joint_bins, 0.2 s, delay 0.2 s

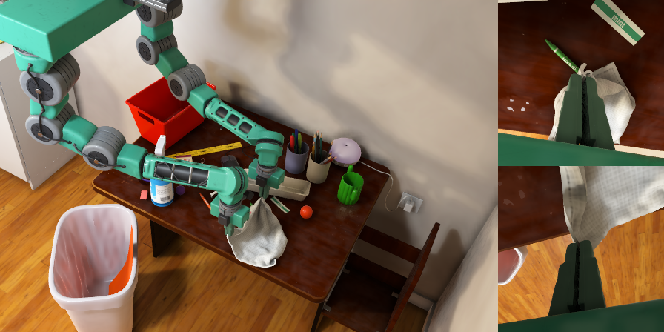R joints -17 -11 64 39 144 109 72, 484 -90 831, 3 0 -100, 100 0 3, 1. L joints -14 -7 59 39 144 110 68, 501 112 828, 2 0 -100, 100 0 2, 3. Torso joints 423. Base. Camera 963 -1022 2184, -30 64 -70, 87 49 7

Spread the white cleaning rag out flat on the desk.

126 112 126 139 134 119 135 1 125 114 127 137 131 122 134 0 128 128 128 128
